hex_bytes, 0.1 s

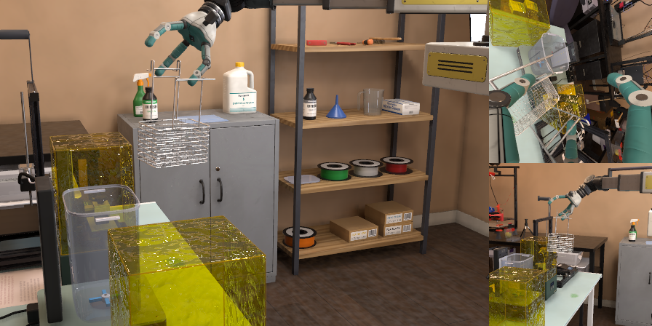R -169 98 1310, -56 66 -51, -83 -43 35, 112, tips 0 -68 147, 61 35 147, -46 29 146. Camera 650, 0 24 97, 100 0 0

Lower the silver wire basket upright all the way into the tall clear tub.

800800800800800800510800800800800800800800800800
